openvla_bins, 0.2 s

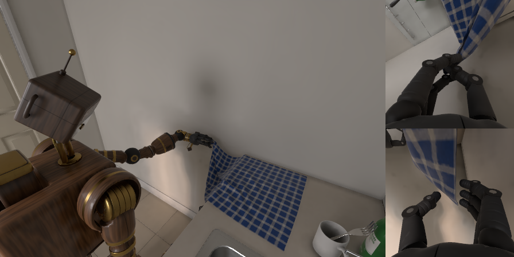R 115 463 1082, 58 -66 48, 81 38 -46, 38, tips 0 -27 144, 23 28 146, 0 28 146, -23 27 146. L 116 92 1178, 88 19 -43, 26 56 79, 0, tips 0 -2 141, 23 13 140, 0 -14 150, -23 12 140. Camera 1569, -2 -89 -45

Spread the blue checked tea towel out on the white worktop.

128 125 131 128 128 128 59 128 128 129 128 128 128 128 127 128 128 128 128 128 128 128 128 128 128 0 128 128 128 128 128 128 128 128 128 128 128 128
